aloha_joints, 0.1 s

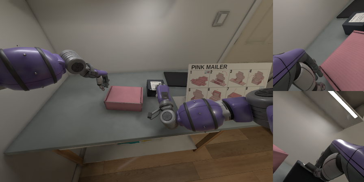R joints 106 49 -117 113 -35 -86 120, 602 -208 865, 83 -14 -54, 54 -8 84, 0, tips 15 43 124, 20 54 125, 4 55 125, -13 54 122. L joints 128 39 -102 88 79 -47 28, 637 110 898, 0 0 -100, -88 47 0, 14, tips 15 -32 125, 21 -61 125, 4 -61 125, -13 -62 121. Torso joints 349. Base. Head -9 41. Camera 192 -13 1237, 74 -11 -66, -15 -99 0
[2.231, 0.677, -1.789, 1.531, 1.379, -0.826, 0.480, 0.14, 0.015, -0.032, 0.125, 0.021, -0.061, 0.125, 0.004, -0.061, 0.125, -0.013, -0.062, 0.121, 1.851, 0.862, -2.036, 1.978, -0.607, -1.508, 2.091, 0.00, 0.015, 0.043, 0.124, 0.020, 0.054, 0.125, 0.004, 0.055, 0.125, -0.013, 0.054, 0.122, 0.349, 0.000, 0.000, 0.000, -0.152, 0.720]

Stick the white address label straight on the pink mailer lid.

[2.234, 0.679, -1.788, 1.533, 1.379, -0.827, 0.481, 0.14, 0.015, -0.032, 0.125, 0.021, -0.061, 0.125, 0.004, -0.061, 0.125, -0.013, -0.062, 0.121, 1.953, 0.903, -2.029, 2.061, -0.498, -1.475, 2.036, 0.00, 0.017, 0.058, 0.118, 0.020, 0.046, 0.122, 0.005, 0.048, 0.123, -0.013, 0.050, 0.120, 0.349, 0.000, 0.000, 0.000, -0.151, 0.720]
